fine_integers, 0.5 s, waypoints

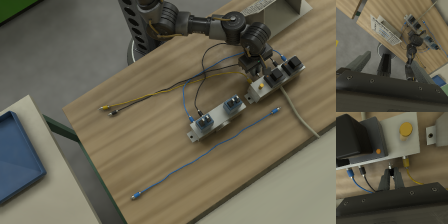R 529 -196 37, 22 -3 -98, -46 -89 -7, 12. L 457 1 571, 0 0 -100, 0 -100 0, 110. Base. Camera 535 -691 1111, -19 18 -96, 87 48 -8
52924,-19618,3749,-30097,7416,-3403,1210,45733,87,57094,-31411,-6,5,11000,0,0,0

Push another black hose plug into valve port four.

53173,-19764,3729,-30132,7659,-3382,0,45708,83,57100,-31411,-6,7,11000,-6,0,2
